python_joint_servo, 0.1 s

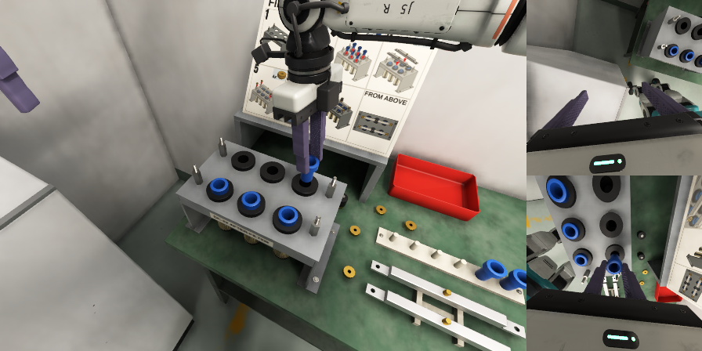R joints 107 11 -106 74 -69 94 9, 485 -70 253, -11 -14 -98, 78 -63 0, 36. L joints -18 125 35 94 125 -99 23, 399 389 428, 0 0 -100, 0 -100 0, 128. Torso joints 407. Base. Head 3 49. Camera 147 4 593, 65 4 -76, 5 -100 0
right.servo_j([1.866, 0.192, -1.843, 1.291, -1.207, 1.633, 0.152])
right.gripper.move(0.036)
left.servo_j([-0.305, 2.183, 0.611, 1.638, 2.176, -1.736, 0.399])
left.gripper.move(0.128)
torso.move(0.407)
base.move(0.000, 0.000, 0.000)
head.move(0.054, 0.860)

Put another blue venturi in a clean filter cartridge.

right.servo_j([1.830, 0.193, -1.860, 1.304, -1.234, 1.594, 0.161])
right.gripper.move(0.026)
left.servo_j([-0.304, 2.182, 0.611, 1.639, 2.175, -1.737, 0.400])
head.move(0.057, 0.861)
